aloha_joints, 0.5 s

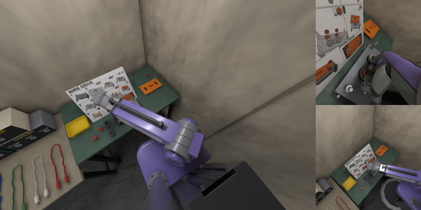R joints -34 84 31 -24 -95 115, 499 215 92, -3 18 -98, 15 -97 -19, 2, tips 18 32 104, 19 64 105, 7 32 70, -8 29 64, -17 31 57. Torso joints 713. Base. Camera 15 141 826, 45 -23 -86, -46 -89 0
[-0.589, 1.468, 0.031, -0.413, -1.664, 2.011, 0.02, 0.018, 0.032, 0.104, 0.019, 0.064, 0.105, 0.007, 0.032, 0.070, -0.008, 0.029, 0.064, -0.017, 0.031, 0.057, 0.713, 0.000, 0.000, 0.000]

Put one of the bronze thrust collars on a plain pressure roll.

[-0.589, 1.470, 0.031, -0.413, -1.666, 2.010, 0.06, 0.018, 0.029, 0.104, 0.018, 0.066, 0.105, 0.007, 0.032, 0.070, -0.008, 0.029, 0.064, -0.016, 0.031, 0.058, 0.713, 0.000, 0.000, 0.000]
